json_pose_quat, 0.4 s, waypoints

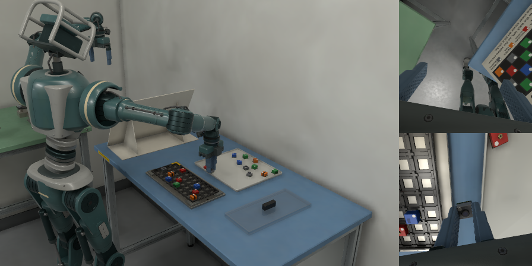R 370 -491 62, 1 0 -100, 99 -13 1, 20. L 479 250 408, 0 0 -100, 0 -100 0, 110. Base. Camera -972 -1333 910, 76 51 -40, 56 -83 0
{"right": {"position": [0.370, -0.491, 0.062], "rotation": [0.002, 0.750, 0.661, 0.002], "gripper": 0.020}, "left": {"position": [0.479, 0.250, 0.408], "rotation": [0.000, 1.000, 0.000, 0.000], "gripper": 0.110}, "base": [0.000, 0.000, 0.000]}

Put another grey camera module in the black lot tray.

{"right": {"position": [0.283, -0.478, 0.060], "rotation": [-0.001, 0.957, 0.290, 0.000], "gripper": 0.016}}
